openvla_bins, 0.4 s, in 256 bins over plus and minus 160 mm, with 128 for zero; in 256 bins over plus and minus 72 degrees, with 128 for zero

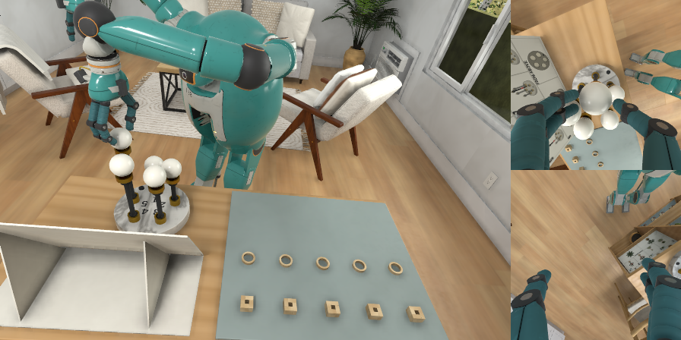R -554 -412 953, -10 78 62, 79 44 -43, 126, tips 0 -75 146, 12 74 147, -12 74 147. L -320 -92 694, -10 77 62, 39 -54 74, 49, tips 0 33 145, 12 -33 146, -12 -33 146. Base. Camera 646, 10 -78 -62

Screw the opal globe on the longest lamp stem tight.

128 128 128 128 128 128 255 128 128 128 128 128 128 128 128 128 146 85 123 128 128 128 161 128 138 128 128 118 128 128 118 128 128 128 128
